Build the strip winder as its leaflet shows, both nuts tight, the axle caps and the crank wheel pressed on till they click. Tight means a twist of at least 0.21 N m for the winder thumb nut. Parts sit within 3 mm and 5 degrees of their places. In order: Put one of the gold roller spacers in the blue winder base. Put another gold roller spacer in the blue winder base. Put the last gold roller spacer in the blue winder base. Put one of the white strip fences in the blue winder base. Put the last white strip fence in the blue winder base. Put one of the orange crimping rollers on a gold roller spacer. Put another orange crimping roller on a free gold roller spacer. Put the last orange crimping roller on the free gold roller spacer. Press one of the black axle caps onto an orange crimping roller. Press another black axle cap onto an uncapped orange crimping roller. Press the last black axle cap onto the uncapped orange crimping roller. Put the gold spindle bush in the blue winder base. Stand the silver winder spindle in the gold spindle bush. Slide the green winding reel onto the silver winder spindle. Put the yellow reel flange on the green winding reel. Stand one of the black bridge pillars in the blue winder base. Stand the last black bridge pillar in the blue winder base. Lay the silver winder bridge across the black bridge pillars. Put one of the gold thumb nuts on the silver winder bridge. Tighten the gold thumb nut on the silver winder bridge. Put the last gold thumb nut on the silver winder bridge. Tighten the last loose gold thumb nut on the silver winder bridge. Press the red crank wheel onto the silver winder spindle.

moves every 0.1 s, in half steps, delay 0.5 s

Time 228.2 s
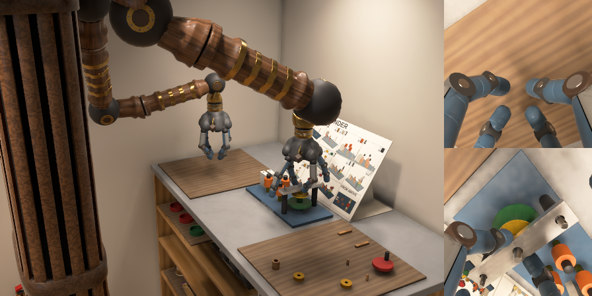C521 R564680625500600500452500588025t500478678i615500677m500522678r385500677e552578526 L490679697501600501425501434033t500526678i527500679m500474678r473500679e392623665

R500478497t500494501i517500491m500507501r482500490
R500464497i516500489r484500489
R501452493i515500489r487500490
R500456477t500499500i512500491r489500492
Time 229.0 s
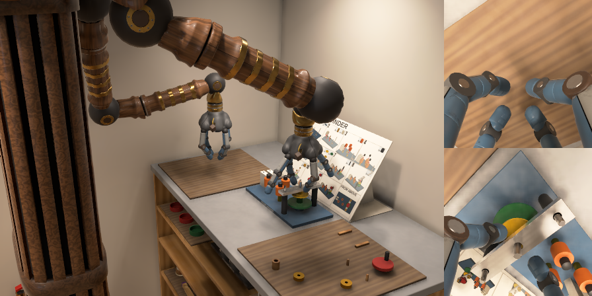C521 R564676625500600500452500588044t500468679i633500668m500532679r366500667e554576525 L490679697501600501425501434033t500526678i527500679m500474678r473500679e392623665

R500498474
hold
hold
hold
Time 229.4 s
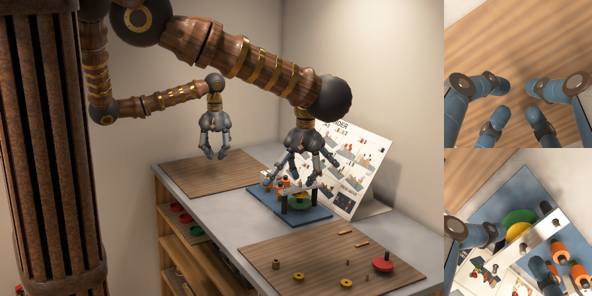C521 R564669618501600500452500588045t500467679i645500658m500532679r355500658e556573516 L490679697501600501425501434033t500526678i527500679m500474678r473500679e392623665

hold
Rt500499500m500501500
Rt500489504i495500504m500512504r503500503
Rt500468506i484500511m500536507r515500510
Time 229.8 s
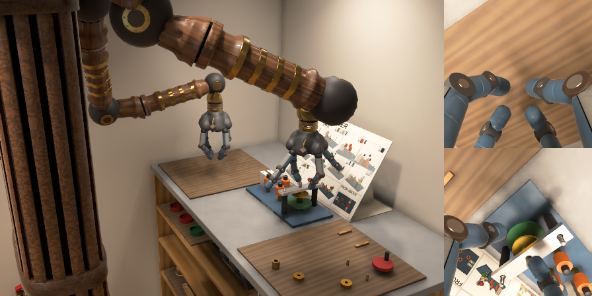C521 R565669612500600500452500588045t500467679i646500658m500532679r355500659e557573511 L490679697501600501425501434033t500526678i527500679m500474678r473500679e392623665

Rt500444505i473500517m500559504r524500516
Rt500444499i471500516m500563497r529500515
Rt500457493i479500510m500545493
Rt500477494
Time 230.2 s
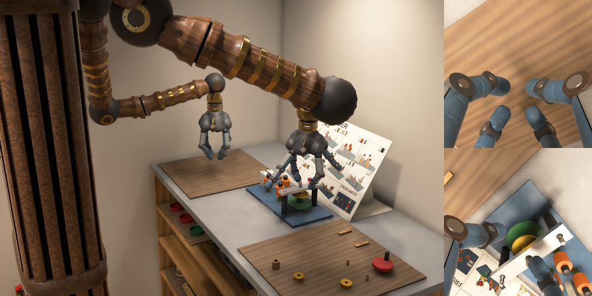C521 R565669612500600500452500588047t500467679i645500658m500533679r356500659e557573511 L490679697501600501425501434033t500526678i527500679m500474678r473500679e392623665

hold
Rt500496499
hold
R499498494t500506500i496500501m500498500r503500500
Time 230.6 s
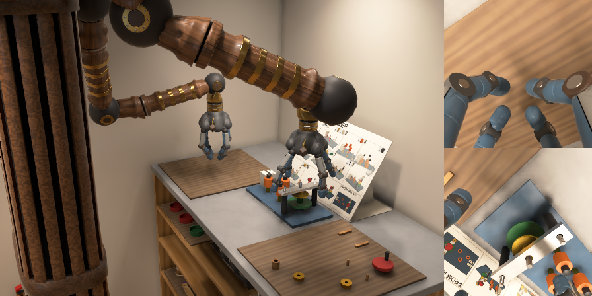C521 R565669612500600500452500588170t500406684i617500676m500596684r385500679e557573511 L490679697501600501425501434033t500526678i527500679m500474678r473500679e392623665

R497498488t500512500i491500500m500492500r509500500
R493498474t500512500i487500500m500489500r512500500
R489498450t500508500i489500500m500489500r511500500
R485498429500502500500t500505500i489500500m500490500r511500500
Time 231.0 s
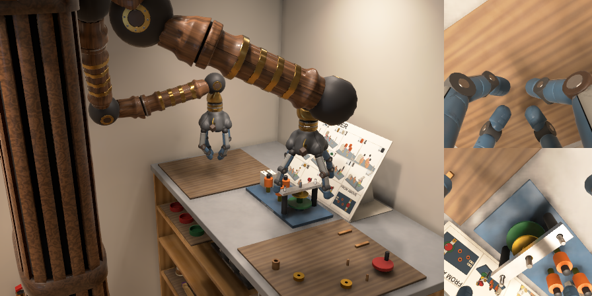C521 R565669612500600500452500588196t500390679i610500678m500609679r390500679e557573511 L490679697501600501425501434033t500526678i527500679m500474678r473500679e392623665

R483498412t500504500i488500500m500490500r511500500e498498422
R482496401500502500500t500505500i488500500m500490500r511500500e496494412
R480496397t500506500i488500500m500490500r511500500e491496408
R479498399499502502500t500507500i488500500m500490500r511500500e486496409
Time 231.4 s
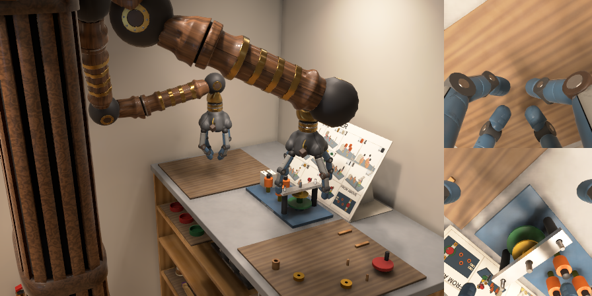C521 R564669609500600500452500588178t500402679i599500679m500600679r401500679e557573508 L490679697501600501425501434033t500526678i527500679m500474678r473500679e392623665

R480498400t500508500i488500500m500489500r512500500
R482496398t500508500i488500500m500489500r512500500
R482500398499502502500t500509500i488500500m500489500r512500500
R479502399t500509500i488500500m500489500r512500500
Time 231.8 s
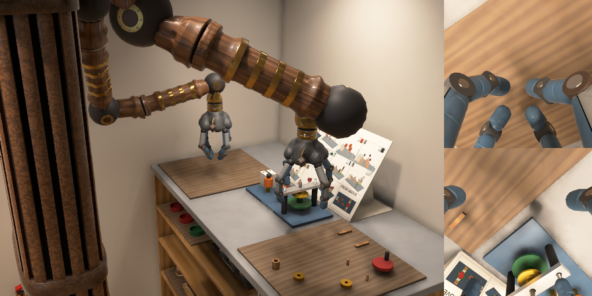C521 R561668592501600500453500588162t500408679i586500679m500589679r412500679e556573490 L490679697501600501425501434033t500526678i527500679m500474678r473500679e392623665

R477508400t500509500i488500500m500488500r512500500e468484418
R480514400497502500500t500509500i488500500m500488500r512500500e466482421
R481522403t500511500i488500500m500488500r512500500e459488426
R481532408499502502500t500511500i488500500m500487500r512500500e457492432
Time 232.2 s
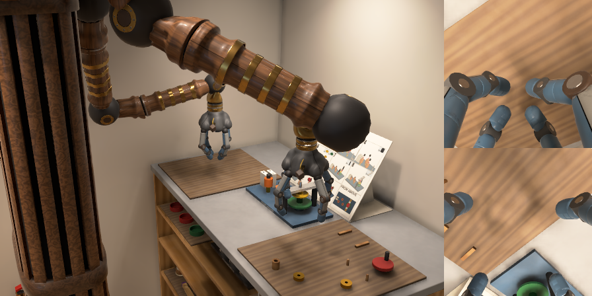C521 R557668567501600501454500589137t500418679i570500679m500575679r428500679e552571469 L490679697501600501425501434033t500526678i527500679m500474678r473500679e392623665

R482548419t500512500i488500500m500487500r513500500
R486558435t500513500i488500500m500487500r513500500
R489558456500502500500t500513500i487500500m500487500r513500500
R493552477t500514499i489500499m500486499r512500499
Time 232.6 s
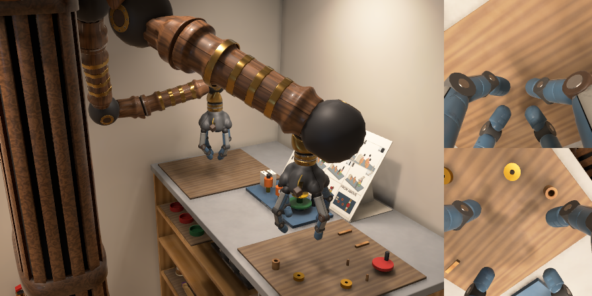C521 R552670545501600500455500589111t500430679i556500679m500561679r442500679e544568449 L490679697501600501425501434033t500526678i527500679m500474678r473500679e392623665

R495538491t500514499i494500499m500493499r506500499
R498522496498502499500t500513500i496500500m500494500r504500500
R498510499t500502499i496500499m500496499r504500499
Rt500508496i483500493m500482493r517500493
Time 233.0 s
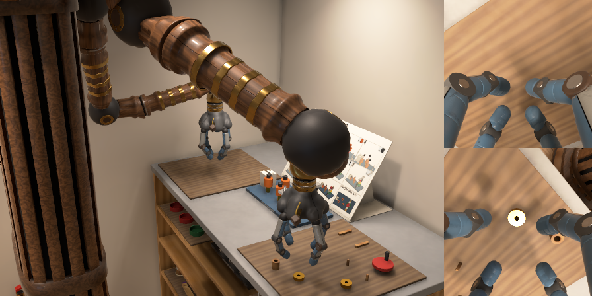C521 R549682529500600500456500590080t500446680i542500679m500546680r457500679e534569436 L490679697501600501425501434033t500526678i527500679m500474678r473500679e392623665

Rt500504500i500500501m500498500r501500500
Rt500508498i493500497m500493497r507500497
Rt500512495i486500493m500486493r514500493
Rt500500501i506500502m500505502r494500502
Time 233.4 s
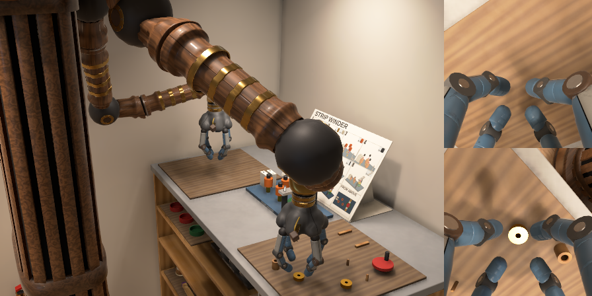C521 R549689527500600500457500590053t500463679i533500679m500535679r466500679e531573435 L491679697501600501425501434033t500526678i527500679m500474678r473500679e392623665

R497498500
R496498502
hold
Rr498500501
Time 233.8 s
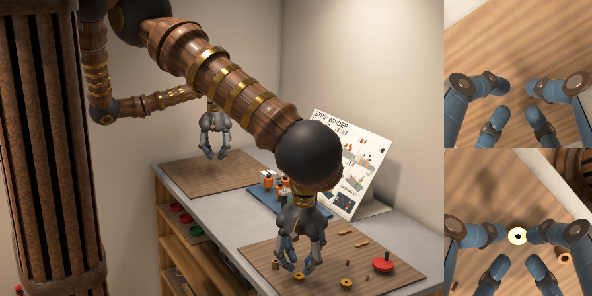C521 R549689527501600500457500590038t500469677i525500676m500526676r475500676e531573435 L490679697501600501425501434033t500526678i527500679m500474678r473500679e392623665

hold
hold
R500506500
R502516501
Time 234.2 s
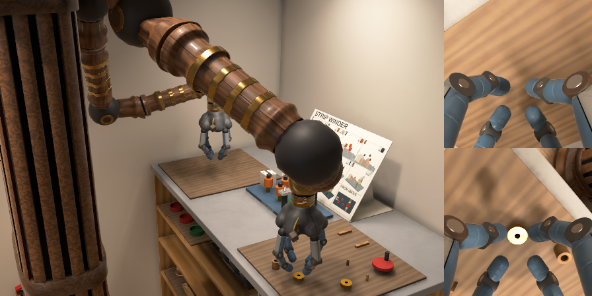C521 R549689527501600500457500590044t500468678i532500679m500531678r468500678e531573435 L490679697501600501425501434033t500526678i527500679m500474678r473500679e392623665

R500526500
R500530500
R499528502
R497524500t500502500i497500500m500498500r503500500
R497516500t500508500i492500500m500492500r508500500
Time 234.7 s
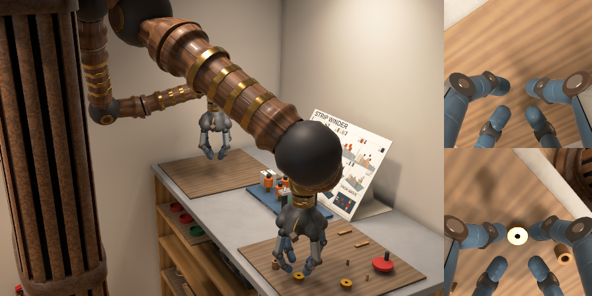C521 R549690527501600500457500590045t500468679i533500679m500532679r467500679e531573435 L490679697501600501425501434033t500526678i527500679m500474678r473500679e392623665

R498508499t500502500i496500499m500497499r503500499
Rt500510496i484500493m500484493r515500493
Rt500503500i496500500m500497500r504500500
Rr501500502
